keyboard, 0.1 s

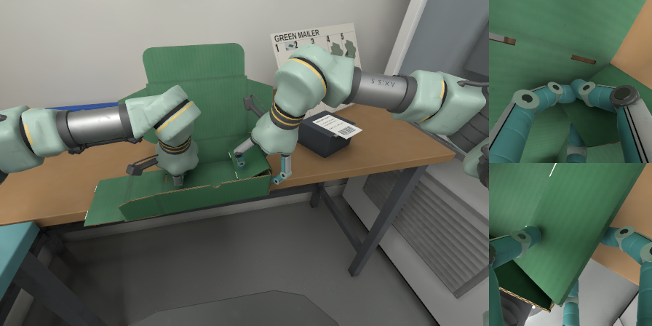R 36 341 422, -25 93 26, 95 19 24, 70, tips 0 -43 146, 35 21 146, -38 23 147. L -164 388 442, -19 90 39, -89 -32 32, 1, tips 0 8 144, -1 -2 141, -14 5 147. Base. Camera 401, 0 62 78, 100 0 0

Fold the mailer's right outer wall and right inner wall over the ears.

R> d1 s9 k1 e2 x15 thumb 0 1 0 index -2 0 0 middle 2 -1 0 L> z23
